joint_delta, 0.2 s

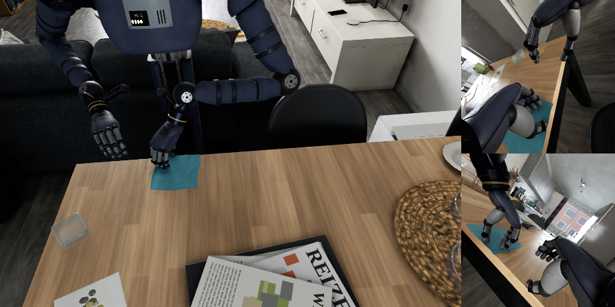R joints -46 35 -18 131 -44 -13 60, 292 -140 54, 45 26 -85, 80 30 52, 54, tips 15 13 124, 21 81 125, 4 81 125, -12 82 122, -28 84 109. L joints 22 32 -77 123 6 -65 38, 303 -8 15, 1 0 -100, -68 73 -1, 28, tips 14 -26 124, 21 -69 125, 4 -69 125, -13 -70 122, -28 -71 109. Torso joints 723. Camera 984 172 722, -69 3 -72, 7 100 -3

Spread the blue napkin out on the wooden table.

R501500500500500499500500t500500500i500500500m500500500r500500500l500500500 L476497499511469483522502t501501501i500500500m500499501r500500500l500500500
